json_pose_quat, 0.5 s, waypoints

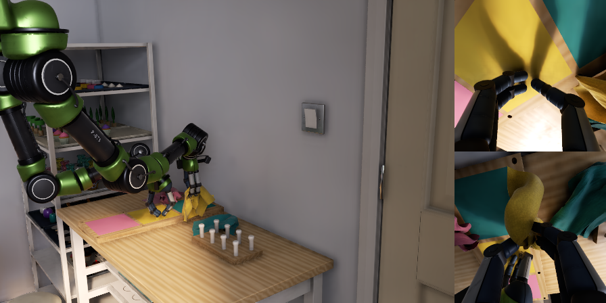R 649 58 883, 7 -1 -100, -14 -99 0, 0, tips 0 -5 145, 12 7 146, -12 5 147. L 546 115 811, 0 0 -100, 70 -72 0, 5, tips 0 10 141, 12 -12 143, -12 -12 143. Base. Camera -204 -1303 1383, 59 78 -21, 80 -60 -3
{"right": {"position": [0.649, 0.058, 0.883], "rotation": [0.001, 0.997, -0.071, 0.033], "gripper": 0.000, "thumb": [0.000, -0.005, 0.145], "index": [0.012, 0.007, 0.146], "middle": [-0.012, 0.005, 0.147]}, "left": {"position": [0.546, 0.115, 0.811], "rotation": [0.001, 0.927, 0.376, 0.001], "gripper": 0.005, "thumb": [0.000, 0.010, 0.141], "index": [0.012, -0.012, 0.143], "middle": [-0.012, -0.012, 0.143]}, "base": [0.000, 0.000, 0.000]}

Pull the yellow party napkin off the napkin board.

{"right": {"position": [0.648, 0.059, 0.888], "rotation": [-0.003, 0.997, -0.075, 0.035], "thumb": [0.000, 0.026, 0.123], "index": [0.012, -0.019, 0.131], "middle": [-0.012, -0.019, 0.132]}, "left": {"position": [0.543, 0.117, 0.796], "rotation": [0.000, 0.924, 0.382, -0.001], "gripper": 0.009, "index": [0.012, -0.008, 0.144], "middle": [-0.012, -0.008, 0.144]}, "base": [0.000, 0.000, -0.001]}
